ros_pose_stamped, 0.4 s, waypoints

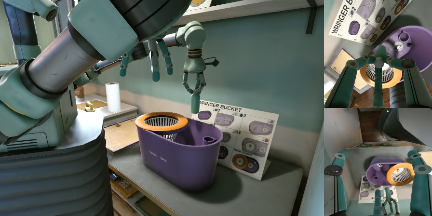R 361 -129 1280, 0 0 -100, 0 100 0, 142, tips 0 -82 147, 71 41 147, -71 41 147. L 613 112 1168, 13 14 -98, 28 -96 -10, 17, tips 0 21 146, 13 -7 146, -13 -6 146. Base. Camera 269 -629 1332, 23 93 -29, 97 -25 -1
right_pose: {position: {x: 0.3610, y: -0.1288, z: 1.2800}, orientation: {x: -0.001, y: -1.000, z: 0.000, w: 0.001}}
right_gripper: {position: 0.1421}
right_thumb: {thumb_x: 0.0000, thumb_y: -0.0818, thumb_z: 0.1467}
right_index: {index_x: 0.0708, index_y: 0.0407, index_z: 0.1467}
right_middle: {middle_x: -0.0707, middle_y: 0.0407, middle_z: 0.1467}
left_pose: {position: {x: 0.6128, y: 0.1117, z: 1.1679}, orientation: {x: -0.986, y: -0.137, z: -0.074, w: 0.059}}
left_gripper: {position: 0.0174}
left_thumb: {thumb_x: 0.0000, thumb_y: 0.0205, thumb_z: 0.1460}
left_index: {index_x: 0.0130, index_y: -0.0068, index_z: 0.1459}
left_middle: {middle_x: -0.0135, middle_y: -0.0063, middle_z: 0.1459}
base: {forward: 0.0000, left: 0.0000, turn_left: 0.000}

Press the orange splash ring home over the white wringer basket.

right_pose: {position: {x: 0.3608, y: -0.1303, z: 1.2797}, orientation: {x: -0.001, y: -1.000, z: -0.001, w: 0.002}}
left_pose: {position: {x: 0.6359, y: 0.0023, z: 1.1458}, orientation: {x: -0.985, y: -0.142, z: -0.077, w: 0.058}}
left_gripper: {position: 0.0029}
left_thumb: {thumb_x: 0.0000, thumb_y: 0.0095, thumb_z: 0.1410}
left_index: {index_x: 0.0010, index_y: 0.0022, index_z: 0.1389}
left_middle: {middle_x: 0.0002, middle_y: 0.0014, middle_z: 0.1380}
base: {forward: 0.0002, left: -0.0001, turn_left: 0.000}
